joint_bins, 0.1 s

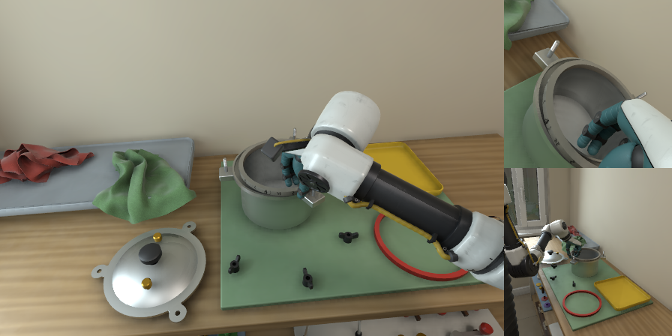R joints -1 15 109 -9 -79 41, 421 -363 917, 0 0 -100, 79 -61 0, 25, tips 15 27 124, 23 67 125, 6 67 125, -10 41 65, -22 39 60. Torso joints 455. Base. Camera 233 46 1321, 46 -63 -62, -83 -56 -5

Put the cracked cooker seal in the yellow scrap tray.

126 129 129 129 128 129 67 128 128 128 128 128 128 128 128 128 128 128 128 128 128 128 128 128 128 128
